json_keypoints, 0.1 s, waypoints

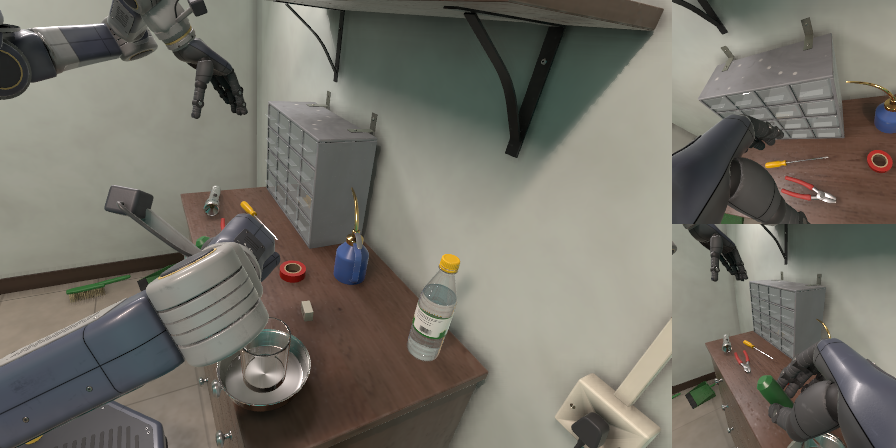R 386 -255 242, -21 66 -72, 77 56 29, 15, tips 15 32 124, 20 63 125, 3 61 125, -12 55 120, -27 58 109. L 464 111 351, 6 -20 -98, -87 -49 5, 96, tips 15 12 123, 21 -106 124, 4 -106 125, -13 -107 122, -28 -104 102. Camera 326 -677 538, 43 76 -49, 89 -43 11
{"right": {"points": [411.1, -334.2, 328.4, 372.2, -264.8, 237.0, 399.1, -245.2, 247.0], "thumb": [15.0, 32.3, 123.6], "index": [19.5, 63.0, 125.1], "middle": [3.1, 61.2, 124.7], "ring": [-12.5, 54.5, 120.1], "little": [-27.1, 58.2, 109.4]}, "left": {"points": [457.6, 135.5, 468.8, 413.7, 83.4, 354.3, 514.9, 139.6, 348.6], "thumb": [15.0, 12.0, 123.1], "index": [21.1, -105.6, 124.2], "middle": [4.0, -106.2, 125.3], "ring": [-12.6, -106.9, 121.5], "little": [-28.2, -104.3, 102.2]}}

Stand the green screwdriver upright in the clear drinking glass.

{"right": {"points": [421.3, -341.9, 288.3, 386.5, -265.7, 201.8, 402.7, -255.1, 207.0], "thumb": [17.5, 61.6, 110.3], "index": [19.7, 44.4, 118.0], "middle": [4.3, 52.2, 121.1], "ring": [-11.6, 54.0, 119.6], "little": [-27.0, 58.2, 109.4]}, "left": {"points": [457.6, 135.2, 468.7, 413.8, 83.0, 354.2, 515.1, 139.3, 348.5]}}
